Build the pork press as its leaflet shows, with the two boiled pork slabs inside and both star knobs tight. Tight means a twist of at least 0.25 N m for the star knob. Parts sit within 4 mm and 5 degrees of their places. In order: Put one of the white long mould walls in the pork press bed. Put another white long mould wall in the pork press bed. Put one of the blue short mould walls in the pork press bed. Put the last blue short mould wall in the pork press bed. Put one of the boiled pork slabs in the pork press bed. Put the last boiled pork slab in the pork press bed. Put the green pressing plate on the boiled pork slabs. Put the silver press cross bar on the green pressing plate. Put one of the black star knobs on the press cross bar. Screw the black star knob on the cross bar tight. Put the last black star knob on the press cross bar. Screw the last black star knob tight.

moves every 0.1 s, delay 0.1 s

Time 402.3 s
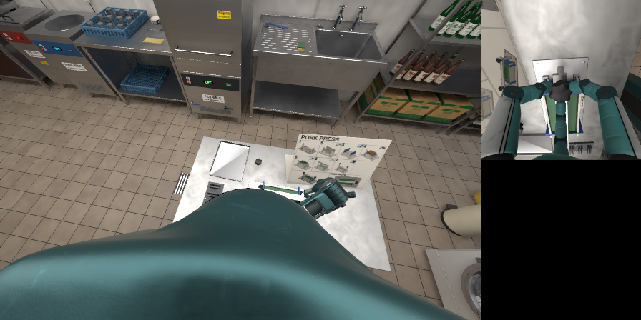C561 R584678298499600500431500428034t500475652i522513652m478513652e518642255

Rt500498500i502501499m498501499
Rt500497500i502501499m498501499
R499500500t500495500i505503500m495503500
hold
hold
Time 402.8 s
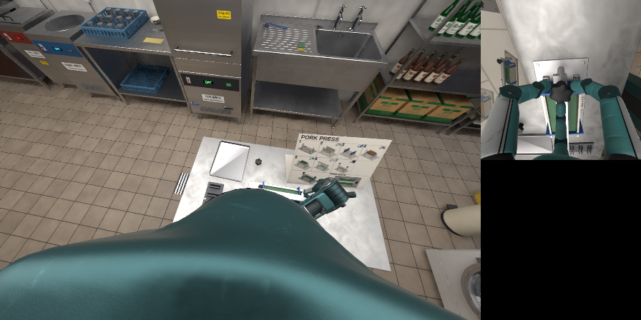C561 R584678298500600500431500428043t500470652i525515651m474515652e518642255

Rt500498500m499501500
R500500500500488500500
R500501500500466500500
R500500500500449500500
R501500500500443500500
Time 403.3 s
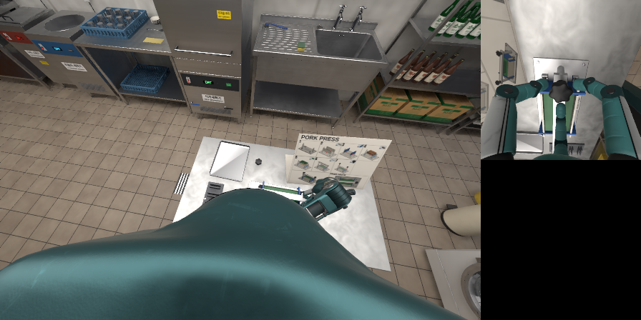C561 R584679298500600499455499410048t500467652i527516652m472516652e522642255

R501499500501442500500
R501500500501442501500
R500499501501454501500
R500499501500476501500
hold
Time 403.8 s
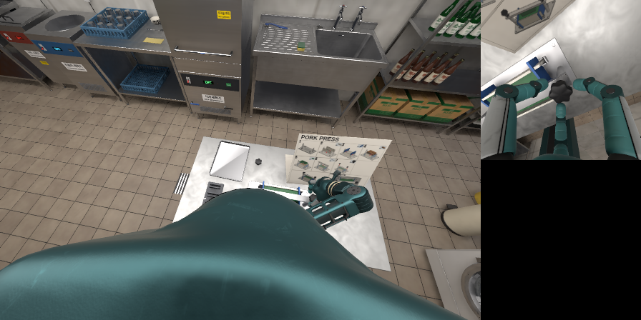C561 R584678299500600500543500410048t500467652i527516652m472516652e533638258

hold
hold
hold
R500501500500500500500
hold
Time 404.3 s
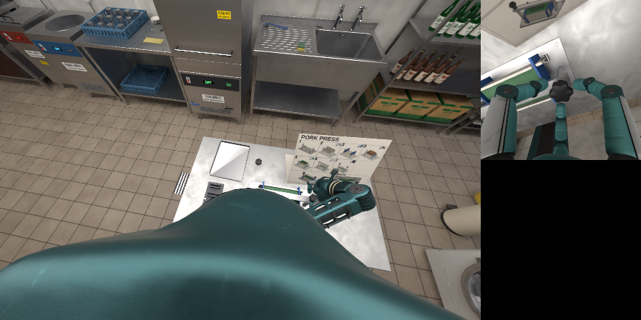C561 R584678299500600500545500411048t500467652i527516652m472516652e533638258

R500501500
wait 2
Rt500502500i499499500m502499500
Rt500504500i497498500m504498500
hold
Rt500504500i497498500m504498500
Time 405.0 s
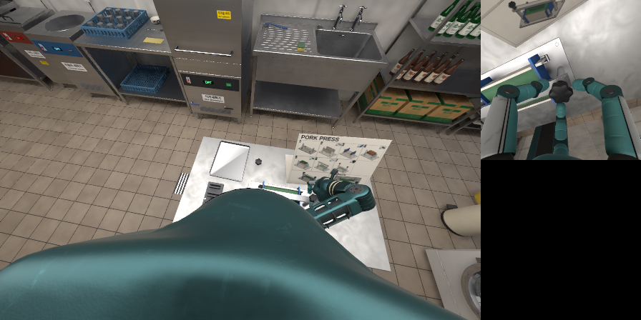C561 R584679299500600500545500411042t500471652i525515652m475515652e533638258

Rt500504500i497498500m504498500
Rm504498500
Rt500504501i497498501m499500500
Rt500501500i499499500m503499499
Rt500504498i494496497m507496497
Rt500506497i492495496m511494496
R500501500500503500500
R500500500500517500500
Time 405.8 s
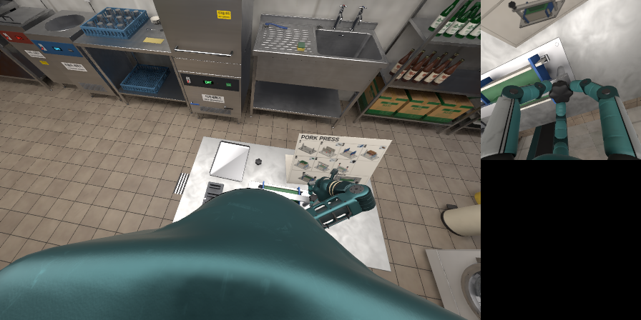C561 R584679299499600500544500410035t500475652i522513652m477513652e533638258

R500500500500532500500m508495497
R500500500500541500500
R500500500500543499500
R500500500500544499500
R500500500500543499500
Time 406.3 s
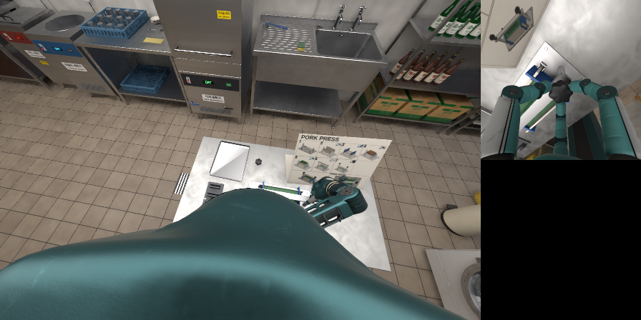C561 R584679298499600500486500401034t500475652i522513652m478513652e523641255

R500500500500543500500
R500500500500540500500
R500500500500526500500
R500500500500511499500
hold
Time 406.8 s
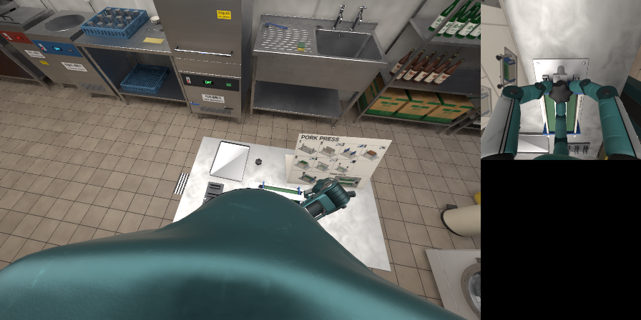C561 R584679298499600500432500427034t500475652i522513651m478513652e518643254

hold
Rt500504499i495497499m506496498
Rt500501499i498499499m502499499
Rt500499500i501500500m499500500
Rt500499500i501501500m499501500
Rt500498500i502501500m498501500
Rt500497500i502501500m498501500
Rt500496500i504502500m497502500
Rt500496500m497502500
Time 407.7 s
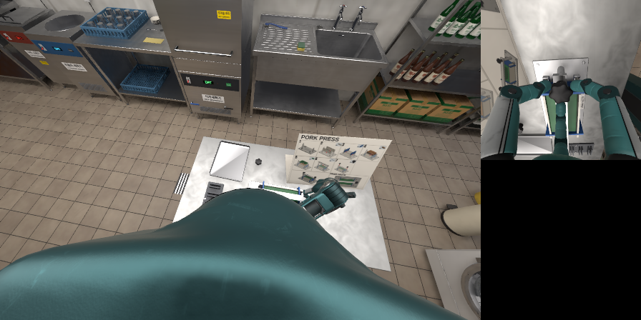C561 R584679298500600500431500427040t500472652i524514652m475514652e518643254

hold
Rt500498500i502501500m498501500
R500500500500496500500
R500500500499477501500
R500500500499457501500
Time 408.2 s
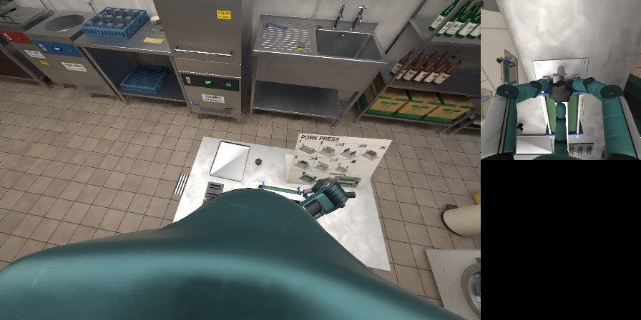C561 R584679298500600500435500424047t500468652i528516652m472516652e519642254

R500500500500445500500
R500500500501442500500
R501500501501442500500
R501500501501446501500
R500499501501465501500
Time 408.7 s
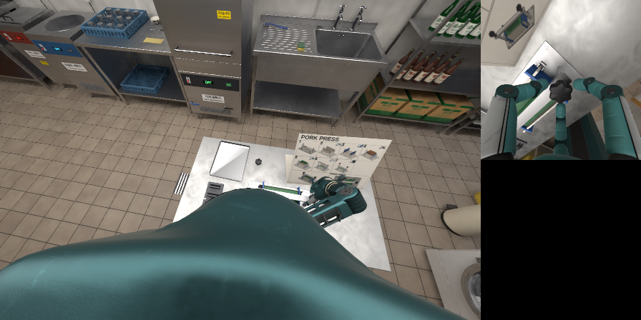C561 R584679299500600500525500403048t500468652i528516652m472516652e531639257

R500499500500486501500
hold
hold
hold
hold
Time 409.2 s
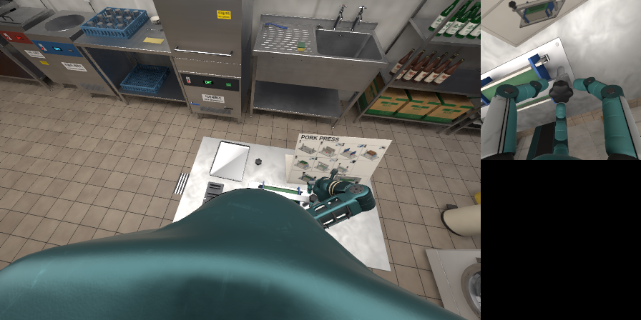C561 R584679299499600500545500411048t500468652i528516652m472516652e533638258

Rt500504500i497498500m504498500
hold
Rm504498500
Rt500504500i497498500m504498500
Rt500504501i497498501m504498500
Rm502499500
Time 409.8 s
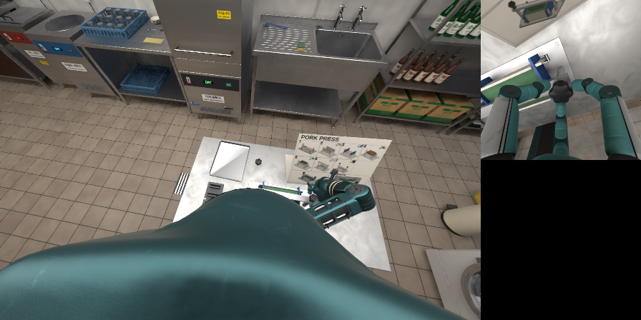C561 R584679299499600500544500410039t500473652i524514652m476514653e533638258

R500500500500509500500t500501500i498499500m503498499
R500501500500525500500t500504498i494496497m508496497
R500501500500538500500t500508496i489494495m513493495
R500500500500543499500
R500499500500543499500t500507497
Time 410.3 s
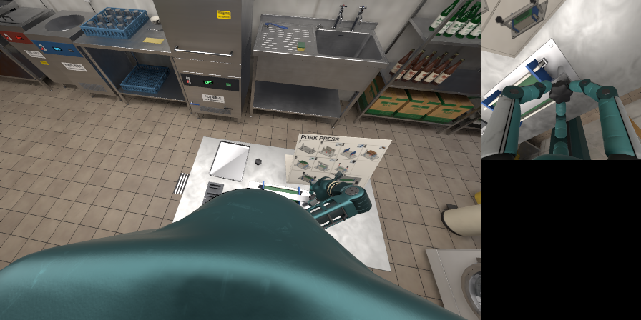C561 R584679298499600500509500400032t500475652i521512651m479512652e526640256

R500499500500543499500
R500500500500543500500t500507497i492495496m510494495
R500500500500543500500
R500499500500534499500
R500499501500518499500
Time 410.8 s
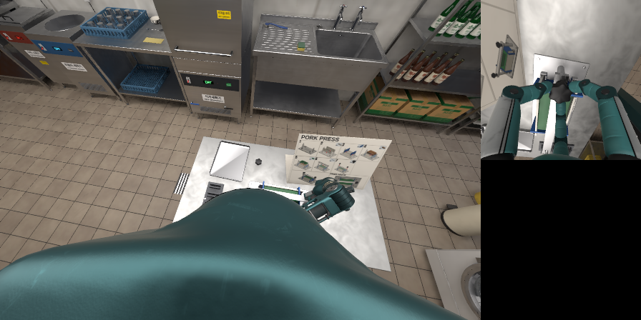C561 R584679298499600500438499421032t500476651i521512651m479512652e518643254

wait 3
Rt500503499i496497498m505497498
Rt500499500i499500500m501500500
Ri501500500m499500500
Rt500498500i501501500m499501500
Rt500498500i502501500m498501500
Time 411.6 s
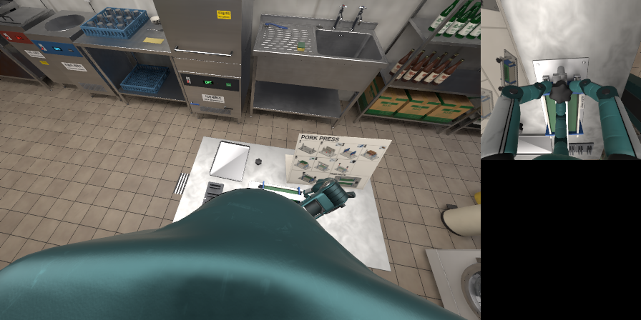C561 R584679299500600500431500427035t500474652i523513652m478513652e518643254

Rt500497500i502501500m498501500
Rt500496500i504502500m495503500
Rt500496500i504502500
R500500499t500496500
Rt500498501i502501501
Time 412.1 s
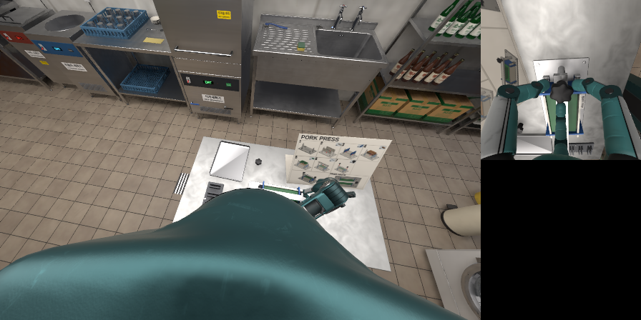C561 R584679299500600500431500427046t500469652i527515652m473516652e518643254

R500500499500488500500
R500501500499467500500
R500501500500450500500
R501500500500443501500t500499500
R501499500501442501500
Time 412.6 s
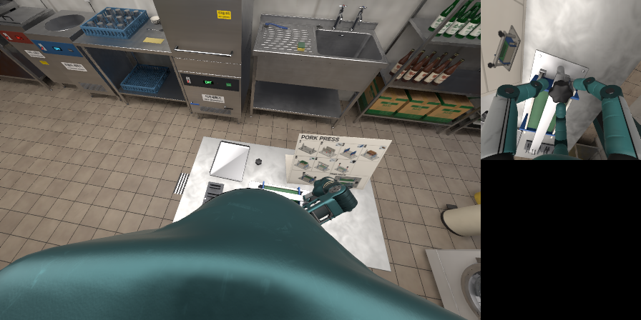C561 R584679298500600499484499401048t500468653i528516653m472516652e524641255

R501499500501442500500
R500499501501454500500
R500499501500476501500
R500500500500493501500
hold
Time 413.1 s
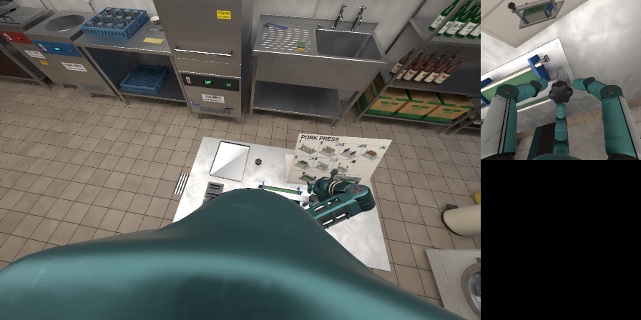C561 R584679299500600500545500411048t500467653i528516653m472516652e533638258

hold
Rt500505500i495497500m504498500
hold
Rt500505500i495497500
Rt500505500i495497500m504498500
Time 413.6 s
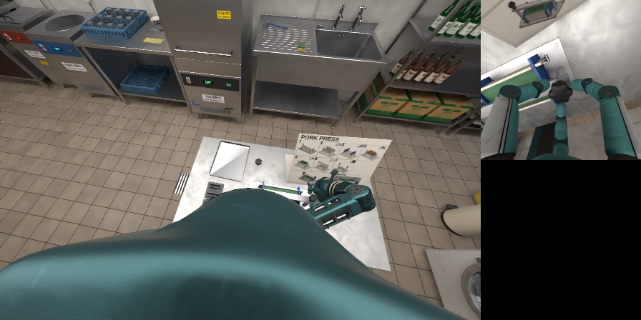C561 R584679299499600500545501411039t500472653i524514653m475514652e533638258

Rt500505500i495497500m504498500
Rt500505500i498499500m499500500
R499500500499509500500t500503499i496497498m503498499
R499500500499525500500t500506497i491495495m508495496
R499500499500538500500t500506497i490494495m509495496
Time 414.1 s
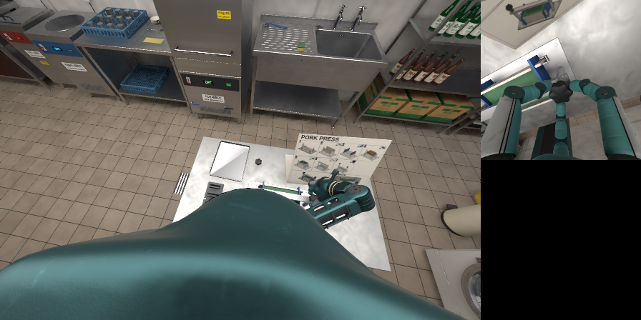C561 R584679298499600499531500405034t500476652i521512653m477513652e531638257

R499500499500543499500t500506497i489494495m509495496
R499499500500544499500t500507497i489494495m509495496
R499499500500544499500t500508497i488493495m510494496
R499499500500544500500
R500499500500543500500
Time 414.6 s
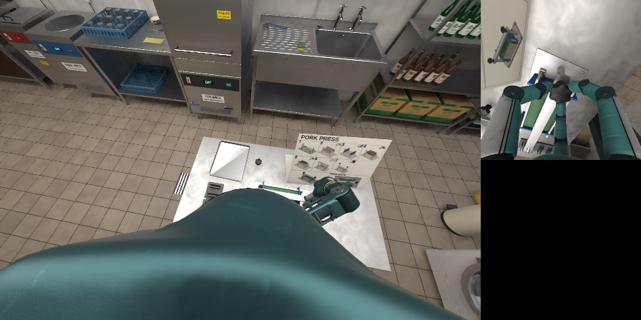C561 R584679298499600500457499410031t500476652i520512652m478512651e520642255

R500499500500534499500
R500499501500518499500
R500499501500506499500
hold
hold
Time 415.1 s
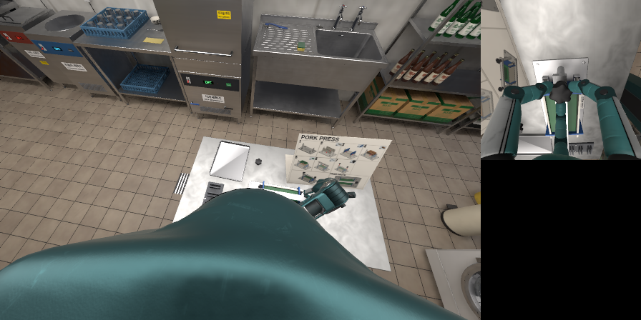C561 R584679299500600500431500428031t500476652i520512652m478512651e518643255

Rt500504498i494496497m505497498
Rt500499500i499500500m501500500
Ri501500500m499500500
Rt500498500i501501500m499501500
R500500500t500498500i501501500m498501500
Rt500497500i502501500m498501500
Rt500494500i506504499m495503500
hold
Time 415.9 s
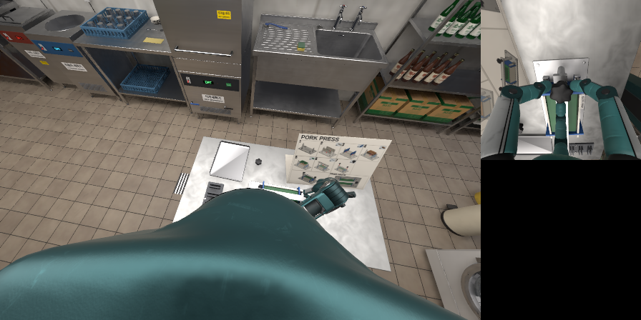C561 R584679299500600500431500427038t500473652i523513653m476514652e518643254

Ri504502500
Rt500498501
R499500500500488500500m500500501
R499500500500466501500
R500500500500449500500
